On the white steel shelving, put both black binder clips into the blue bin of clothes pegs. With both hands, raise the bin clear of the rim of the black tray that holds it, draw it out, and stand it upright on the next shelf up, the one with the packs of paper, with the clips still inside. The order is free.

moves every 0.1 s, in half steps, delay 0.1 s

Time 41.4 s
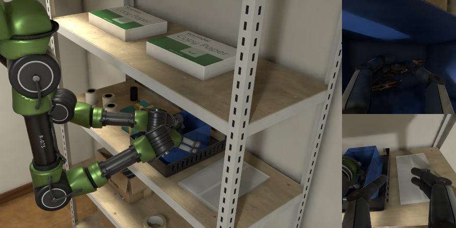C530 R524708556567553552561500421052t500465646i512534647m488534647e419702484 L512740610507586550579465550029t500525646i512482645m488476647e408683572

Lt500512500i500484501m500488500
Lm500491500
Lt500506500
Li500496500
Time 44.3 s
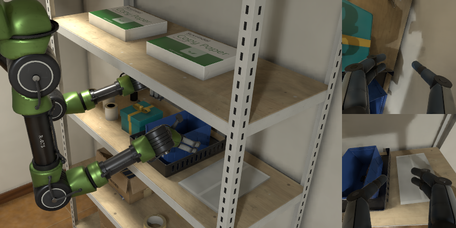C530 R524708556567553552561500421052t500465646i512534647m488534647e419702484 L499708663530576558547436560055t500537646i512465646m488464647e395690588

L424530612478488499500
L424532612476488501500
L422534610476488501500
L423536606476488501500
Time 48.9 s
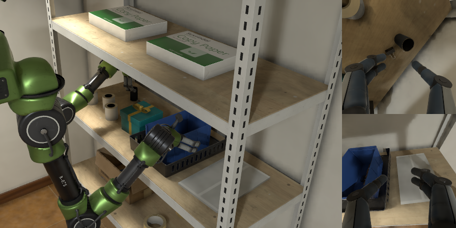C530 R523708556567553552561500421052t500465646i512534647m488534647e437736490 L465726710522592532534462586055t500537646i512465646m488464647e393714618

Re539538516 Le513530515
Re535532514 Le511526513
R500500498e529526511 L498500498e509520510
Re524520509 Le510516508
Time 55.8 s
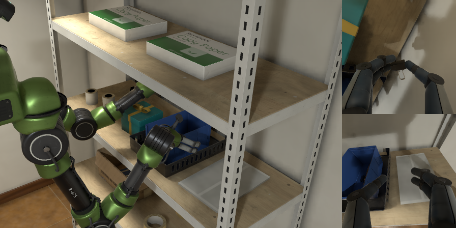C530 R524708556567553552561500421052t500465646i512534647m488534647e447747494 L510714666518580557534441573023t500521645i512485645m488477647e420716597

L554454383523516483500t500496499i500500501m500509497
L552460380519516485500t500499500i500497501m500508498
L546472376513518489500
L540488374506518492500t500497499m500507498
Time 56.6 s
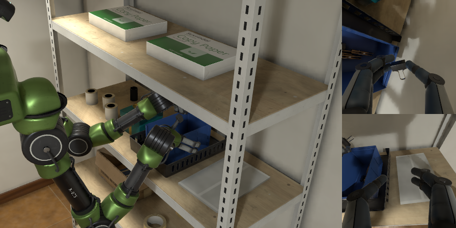C530 R524708555567553552561501421052t500465646i512534647m488534647e447747494 L525710626538571559540430559025t500522645i512483646m488478647e421721577

L462600426475514513500
L461600434475510515500i500501500
L465590442479506515500
L470578448483504513500
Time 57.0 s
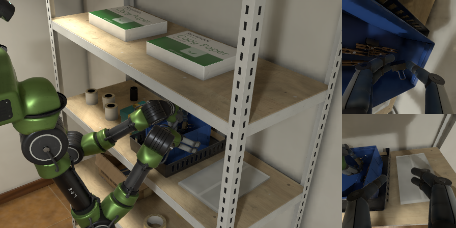C530 R524708556567553552561500421052t500465646i512534647m488534647e447747494 L520726612536581545549442565025t500522645i512483646m488478647e414728573

L478562457489502511500
L484546467494500508500
L491526480496498506500
hold
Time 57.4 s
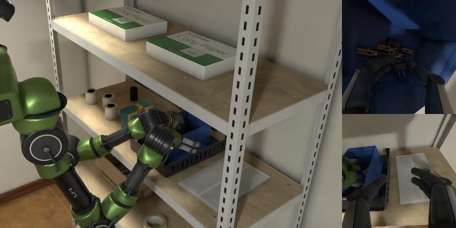C530 R524708556567553552561501421052t500465646i512534647m488534647e447747494 L516737605531586540553449568024t500522645i512483646m488478647e410731571

L496502498
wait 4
L496498502
hold
hold
Rt500505500i500495500m500495500 Lt500498500m500503499
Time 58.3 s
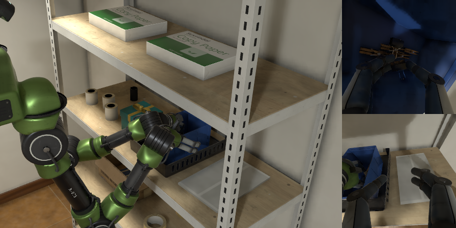C530 R524708556567553552561501421052t500465646i512534647m488534647e447747494 L516738605530587540553450568024t500522645i512483646m488478647e410731571

Lt500501500m500501500
Rt500505500i500495500m500495500 Lt500502500i500498500m500499500
Rt500506499i500495499m500495499 Lt500503500i500497500m500497500
Rt500501500i500499500m500499500 Lt500503500i500495500m500496500
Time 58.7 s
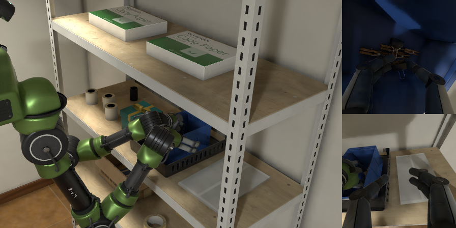C530 R524708556567553552561500421042t500470646i512529647m488529647e447747494 L516738605530587540553450568027t500524645i512483646m488477647e410731571

Rt500501500i500499500m500499500 Lt500507500i500489501m500492500
Rt500499500 Lt500508500i500487501m500491500
Lt500507500m500493499
Li500494500m500497499
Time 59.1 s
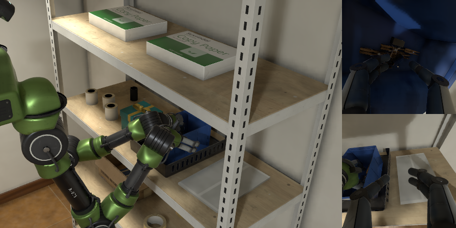C530 R524708556567553552561500421040t500471645i512528647m488528647e447747494 L516738605530587540553450568047t500532645i512470647m488468647e410731571

hold
hold
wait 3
L496486500
L492462498
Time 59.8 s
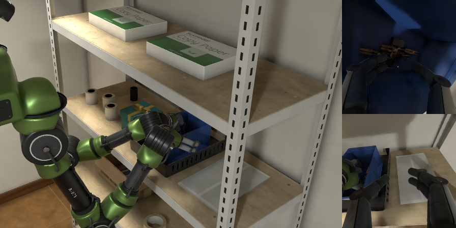C530 R524708556567553552561500421040t500471645i512528647m488528647e447747494 L516738605530587540553450568050t500534645i512467647m488467646e410731571

L484442497492496492500
L476434501481490481500
L470442505468482468500
L468454504458476460500
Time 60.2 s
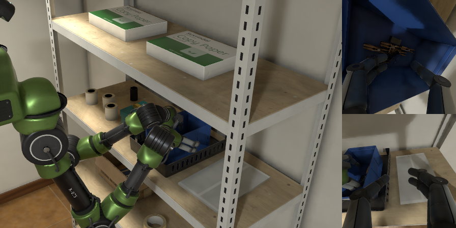C530 R524708555567553552561501421040t500471645i512528647m488528647e447747494 L514729604535587535548451573050t500534645i512467647m488467646e410731571

L468466502452472456500
L470474499450470453500
L474476495450468453500
L476478491450466455500
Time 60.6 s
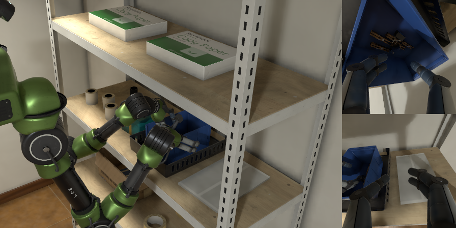C530 R524708556567553552561500421040t500471645i512528647m488528647e447747494 L509723604553583519523465591050t500534645i512467647m488467646e407734573

L483476487450466455500
L485478483450466457500
L489476481450466457500
L491478480448466459500
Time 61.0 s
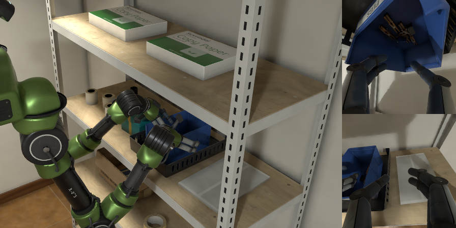C530 R524708556567553552561501421040t500471645i512528647m488528647e447747494 L507719601571570508498490599050t500534645i512467647m488467646e402737574

L495478480446466461500
L497480478444466463500
L499480480444466465500
L499484480444466467500
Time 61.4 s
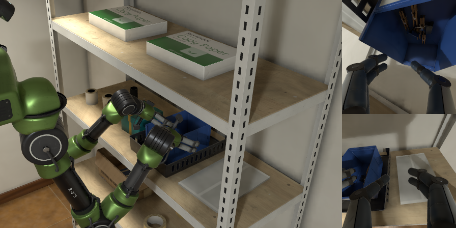C530 R524708556567553552561500421040t500471645i512528647m488528647e447747494 L507716598584554505479524595050t500534645i512467647m488467646e399738574

L501486484441466469500
L499488486439466471500
L498490490439466473500
L496492496437468477500
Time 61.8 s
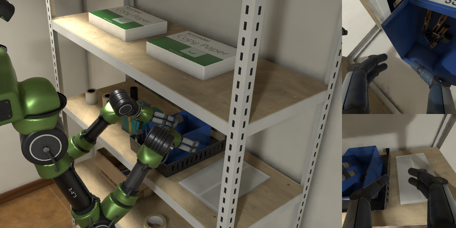C530 R524708556567553552561500421040t500471645i512528647m488528647e447747494 L508713595592539506470559575050t500534645i512467647m488467646e398739574

L494496500437468477500
L492496504437468479500
L490498507437468481500
L487498511435468481500
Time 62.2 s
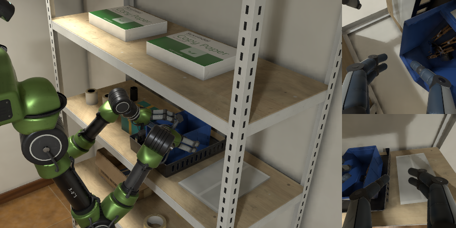C530 R524708556567553552561500421040t500471645i512528647m488528647e447747494 L507712595595530512468585542050t500534645i512467647m488467646e397740575

L485500515435468483500
L483502517435468485500
L481500521435468485500
L481500521433468487500
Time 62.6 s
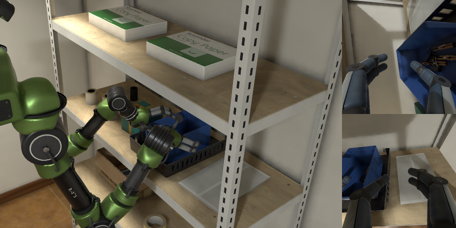C530 R524708556567553552561500421040t500471645i512528647m488528647e447747494 L505713597595526520473596501050t500534645i512467647m488467646e396740577

R496500510500498500500 L481500523433468487500
R493504528502494502500 L481500525433470487500
R487508551506488504500 L479500527435470487500
R482514573510482504500 L479498527434470489500
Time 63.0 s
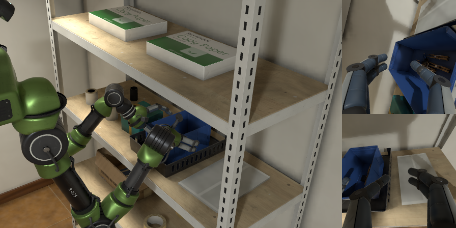C530 R523708558566553554563501422040t500471645i512528647m488528647e447746495 L503713601592528527485590459050t500534645i512467647m488467646e393741580

R480516585512480507500 L479498527432470489500
R478518587512478507500 L481498527432468489500
R480516581512480507500 L479500527432470491500
R482516571510482504500 L479500527432470491500
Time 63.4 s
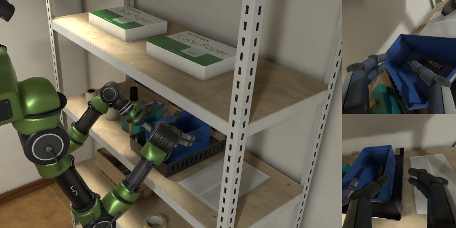C530 R520711572557552564571508430040t500471645i512528647m488528647e447746497 L499713606589533532501568426050t500534645i512467647m488467646e391742583

R485516559508486504500 L479500527432470491500
R488514545508488502500 L481500527432470491500
R491510530 L483500525434470491500
R493504516 L483502525434472491500
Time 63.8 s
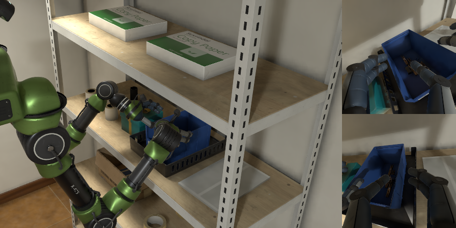C530 R518714582550550571576513437040t500471645i512528647m488528647e447746500 L496713611585541532519533408050t500534645i512467647m488467646e387743585

L485504521440474491500
L485504519446478491500
L489502515456482494500
L491502512464486494500
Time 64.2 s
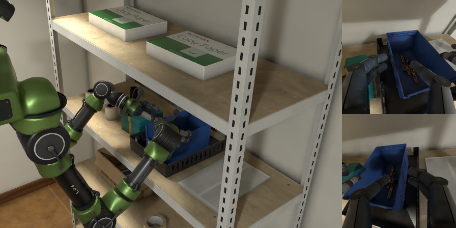C530 R517715584550549572577514437040t500471645i512528647m488528647e447746500 L494714614583548529534499406050t500534645i512467647m488467646e384745586

L494502506476490497500
hold
hold
hold
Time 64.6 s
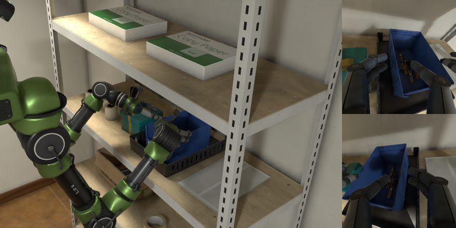C530 R517715584550549572577514437040t500471645i512528647m488528647e447746500 L493715616582551527539486409050t500534645i512467647m488467646e382745587

L498498500
hold
R500502500 L498502500
R504518506 L504518502
R507536512 L512536507
R509550518 L516550509
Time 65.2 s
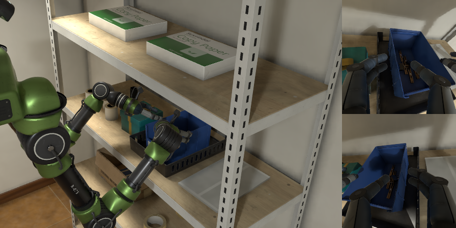C530 R518716584550549572577514437040t500471645i512528647m488528647e447746500 L494716616582551527539486409050t500534645i512467647m488467646e382745587

R509554518 L518554509
R507548516 L514548507
R505538512 L512538505
R502522506 L506522502
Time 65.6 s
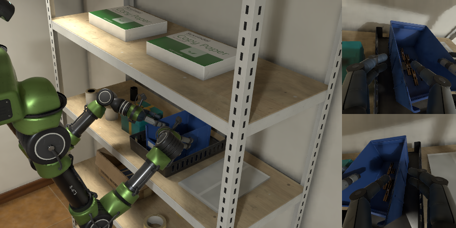C530 R520725588550549572577514437040t500471645i512528647m488528647e444747499 L497725618582551527539486409050t500534645i512467647m488467646e380746586

R500510502
L498502500
hold
hold
hold
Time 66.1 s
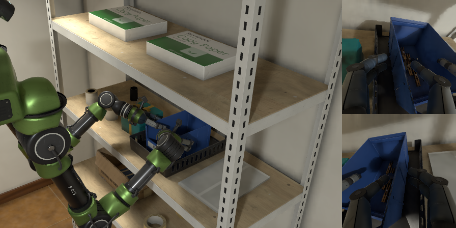C530 R520727588550549572577514437040t500471645i512528647m488528647e443747499 L497727618582550527539486409050t500534645i512467647m488467646e379746585

hold
R498498500 L500498498
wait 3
Rt500504500i500496500m500496500 Lt500496500i500504500m500504500
Rt500505500i500495500m500495500 Lt500495500i500505500m500505500
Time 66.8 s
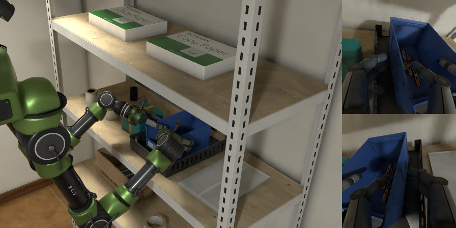C530 R520727588550549572577514437039t500471645i512527647m488527647e443747499 L498727618582551527539486409050t500534645i512467647m488467646e379746585

Ri500495500m500495500 Lt500495500i500505500m500505500
Rt500505500i500495500m500495500 Lt500495500i500505500m500505500
R498498500t500505500i500495500m500495500 Lt500495500i500505500m500505500
Rt500505500i500495500m500495500 Lt500495500i500505500m500505500
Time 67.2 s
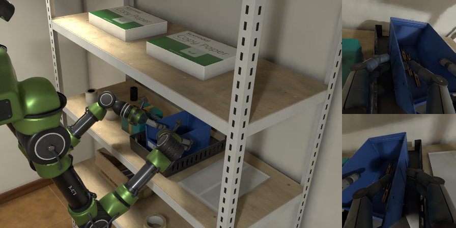C530 R520727588550549572577514437027t500477645i512521647m488521647e443747499 L498727618582551527539486409037t500528645i512473647m488473646e379746585

Rt500505500i500495500m500495500 Lt500495500i500505500m500505500
Rt500504500i500495500m500495500 Lt500495500i500505500m500505500
Rt500505500i500495500m500495500 Lt500495500i500505500m500505500
Rt500504500i500495500m500495500 Lt500495500i500505500m500505500
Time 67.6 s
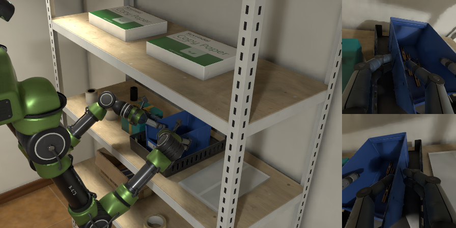C530 R520727588550549572577514437015t500483645i512515647m488515647e443747499 L498727618582550527539486409025t500521645i512479647m488479646e379746585

Rt500505500i500495500m500495500 Lt500495500i500505500m500505500
Rt500505500i500495500m500495500 Lt500495500i500505500m500505500
Rt500505500i500495500m500495500 Lt500495500i500505500m500505500
Rt500505500i500494500m500494500 Lt500495500i500505500m500505500
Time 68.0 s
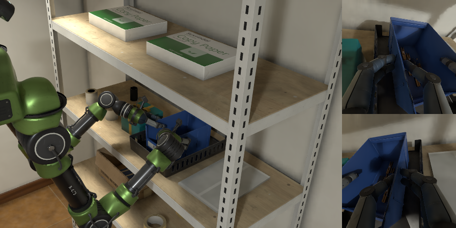C530 R520727588550549572577514437004t500489645i512510647m488510647e443747499 L498727618582551527539486409013t500515645i512485647m488485647e379746585

Rt500505500i500500499m500499499 Lt500495500i500505500m500505500
Rt500509496i500492496m500492496 Lt500495500i500505500m500505500
Rt500518489i500484492m500485492 Lt500495500i500500499m500501500
Rt500524484i500477488m500478488 Lt500497500i500502500m500501500
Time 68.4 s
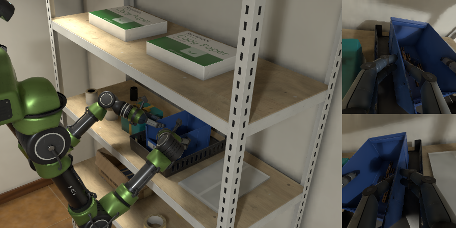C530 R520727588550549571577514437000t500492645i512509647m488509647e443747499 L498727618582551527539486409003t500509646i512489647m488490647e379746585

Ri500478489 Lt500494496i500507497m500506497
Rt500523486m500479490 Lt500485491i500516493m500515493
Lt500477485i500522489m500521489
Lm500520490
hold
Lm500519491
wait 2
R496480500502498500500 L496480498500500498500
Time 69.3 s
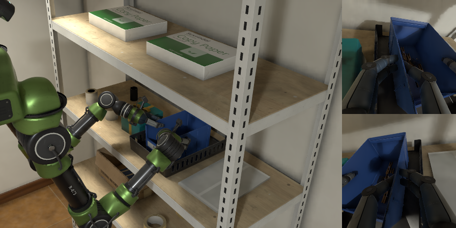C530 R520727588550549571576514437000t500493644i512508646m488507646e443747499 L498727618582551527539486409000t500506644i512491646m488492646e379746585

R494462498502498498500 L496462498502500496500
R494438498504498496500 L496438496502500494500
R494426498504500494500 L494426496504500494500
R494420498504500494500 L494420496
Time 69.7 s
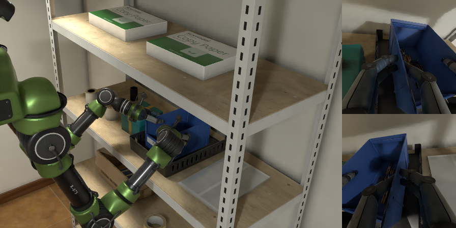C530 R520721588550548572577514438000t500493644i512508646m488507646e445746500 L497721618583549528539486409000t500506644i512491646m488492645e380746586

R494422498504498496500 L494422496504502494500
R494430498504498496500 L496432496
R494442498 L496442496
R494462498 L496462498
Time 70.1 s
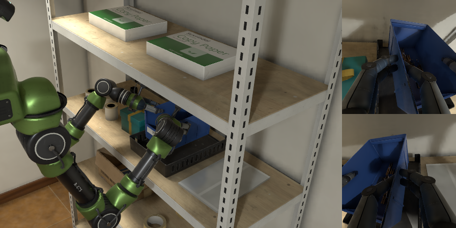C530 R520709588551545573577513438000t500493644i512508646m488507646e450744503 L497709617584546529539487409000t500506644i512491646m488492645e386744588

R496480500
hold
hold
hold
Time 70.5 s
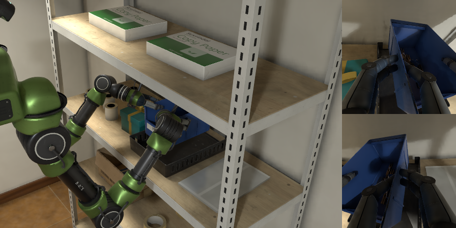C530 R519705588551545573577513438000t500493644i512508646m488507646e452743504 L497705617584546529539487409000t500506644i512491646m488492645e388742589

R495494474500500500500 L497494474
R495490446 L497490446
R494484410 L496486410
R494482388502502500500 L496482386500502500500
R492480371 L494480372
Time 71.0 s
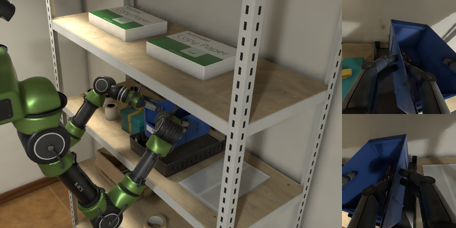C530 R519704581551545573577513438000t500493644i512508646m488507646e452744501 L497704610584546529539487409000t500506644i512491646m488492645e388743587

R491480365500502500500 L495478366500504498500
R491480363500502500500 L495480366500506498500
R489480365500504500500 L495480366
R487476365500504500500 L493478367498506500500
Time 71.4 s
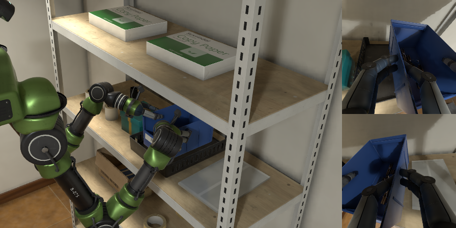C530 R518701559553545572576513437000t500493644i512508646m488507646e451746493 L496701588584546528537488408000t500506644i512491646m488492645e388744578

R485474365500506500500 L493474367498508500500
R483470365500506500500 L492470369498510498500
R483468367500508500500 L492466371500510498500
R478464369500510500500 L490464373500512498500
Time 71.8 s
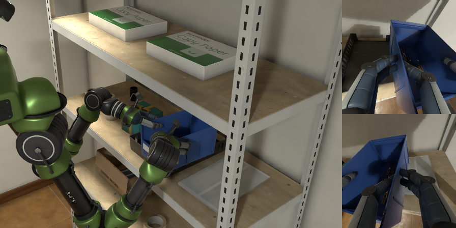C530 R517697536555545570574513434000t500493644i512508646m488507646e451746484 L496698566585546525534487407000t500506644i512491646m488492645e391743570

R476462369500510500500 L488462375500512500500
R470460370500512500500 L486460377500514500500
R466458370500512500500 L482458379500514500500
R460458372500514500500 L478458381500516498500
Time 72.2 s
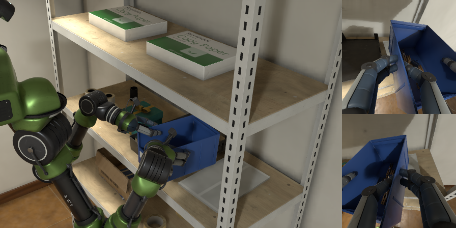C530 R514691513559545567570513430000t500493644i512508646m488507646e454744474 L495692545586546520529487405000t500506644i512491646m488492645e395740561

R456458374500514500500 L472458380498516498500
R448458375500514500500 L468458384498516498500
R444456379500514500500 L464456386500516500500
R438452381502516500500 L459454390500518500500
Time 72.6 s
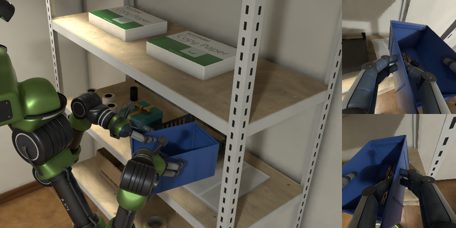C530 R507685491565545561564513424000t500493644i512508646m488507646e455741460 L491685524588546512521487403000t500506644i512491646m488492645e399736551

R433448387502518500500 L455448394500520500500
R429438392502520500500 L457438402498522498500
R431424404500520500500 L458426412498524498500
R438406421500522498500 L467406428500524498500
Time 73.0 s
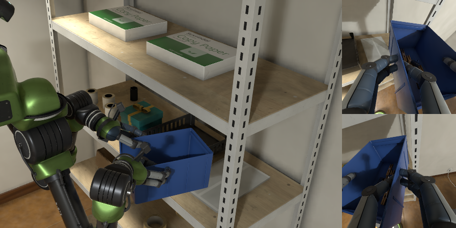C530 R498676471571545555555513418000t500493644i512508646m488507646e452736444 L485677506589546503511487401000t500506644i512491646m488492645e402731540

R447388439500520498500 L475388445500522500500
R460374460502516500500 L482374463500518500500
R471366475502510500500 L485368477
R480362491502502500500 L487362489
